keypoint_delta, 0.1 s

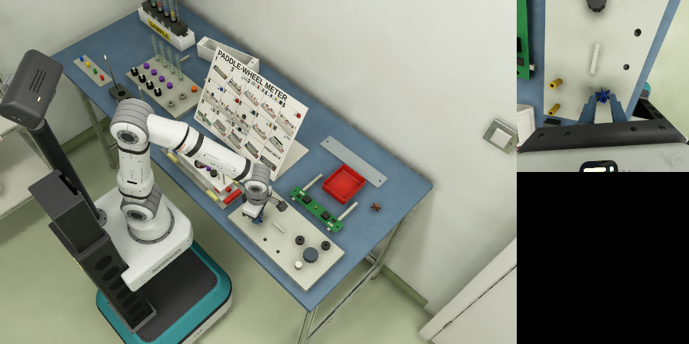R 0 1325 726, 0 100 0, -46 0 -89, 25. Base. Camera 1356, 0 83 56, 100 0 0

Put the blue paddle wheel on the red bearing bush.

R500500500493500486507500514 B500500500
